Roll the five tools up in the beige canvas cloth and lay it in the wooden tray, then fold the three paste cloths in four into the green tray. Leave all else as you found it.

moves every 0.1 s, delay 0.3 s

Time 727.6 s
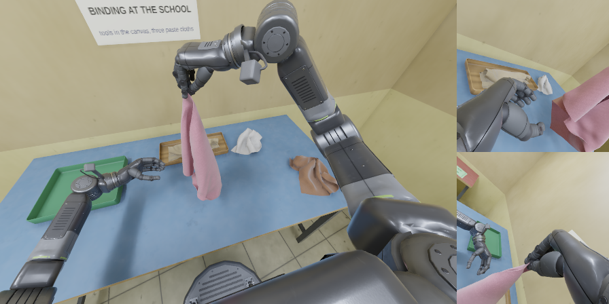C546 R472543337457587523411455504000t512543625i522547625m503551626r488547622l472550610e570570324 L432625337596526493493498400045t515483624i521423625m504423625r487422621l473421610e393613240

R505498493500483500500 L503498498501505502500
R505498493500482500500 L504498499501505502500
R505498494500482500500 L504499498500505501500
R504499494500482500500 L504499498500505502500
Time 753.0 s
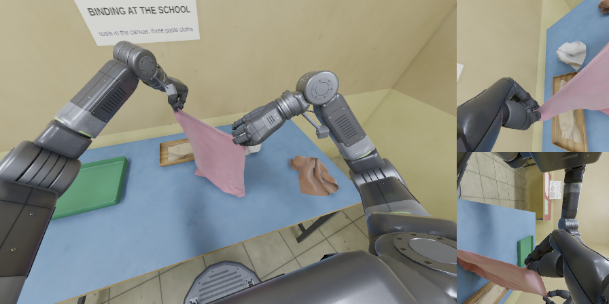C546 R507579330449573544436502423000t511544625i522547624m503552626r488547622l472549610e596588303 L450579376475595517438498422000t516462625i522450626m504454625r487453622l472451609e408560289

hold
hold
hold
hold
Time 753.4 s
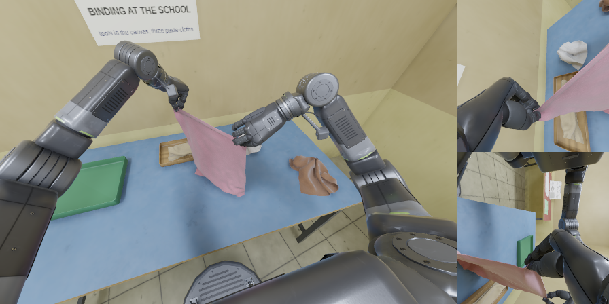C546 R507579330448573545436502423000t511544625i522547624m503552626r488547622l472549610e597589302 L451579377475595519438499422000t516462625i522450626m504454625r487453622l472451609e409560289

hold
hold
hold
hold
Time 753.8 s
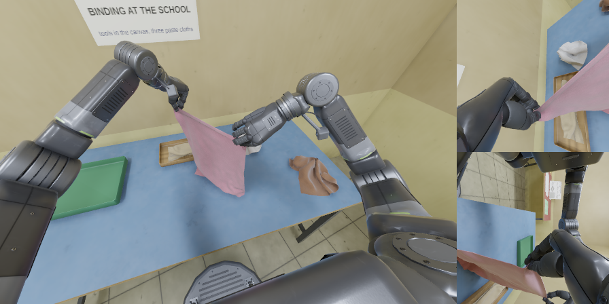C546 R507579330448573545436502423000t511544625i522547624m503552626r488547622l472549610e597589302 L451579377475595519438499422000t516462625i522450626m504454625r487453622l472451609e409560289

hold
hold
hold
hold
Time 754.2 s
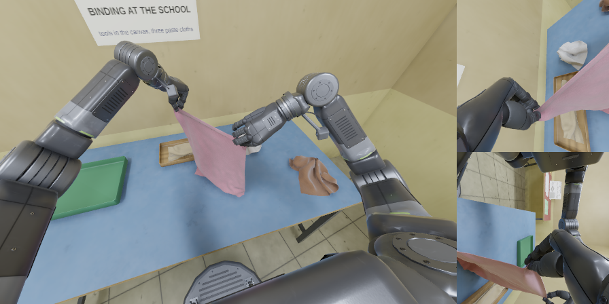C546 R507579330448573545436502423000t511544625i522547624m503552626r488547622l472549610e597589302 L451579377475595519438499422000t516462625i522450626m504454625r487453622l472451609e409560289

hold
hold
hold
hold
R501488498 L497489498
